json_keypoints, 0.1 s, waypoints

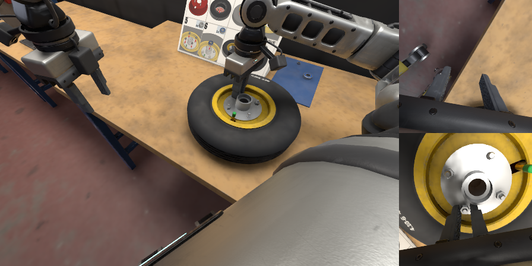R 365 -336 87, -1 0 -100, -27 96 0, 17. L 466 10 152, 0 0 -100, 65 -76 0, 50. Base. Head -32 54. Camera 102 -39 408, 50 -31 -81, -53 -85 0
{"right": {"points": [366.2, -336.2, 206.8, 370.5, -354.1, 86.8, 360.5, -318.6, 86.8]}, "left": {"points": [465.8, 10.2, 272.2, 488.8, -16.2, 152.1, 442.9, 37.2, 152.2]}, "base": [0.0, 0.0, 0.000], "head": [-0.557, 0.943]}

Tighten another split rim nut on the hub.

{"right": {"points": [366.1, -336.2, 207.8, 371.3, -354.0, 87.8, 359.9, -318.9, 87.8]}, "left": {"points": [466.5, 10.0, 272.1, 488.8, -16.8, 152.0, 442.9, 36.6, 152.2]}, "head": [-0.551, 0.943]}
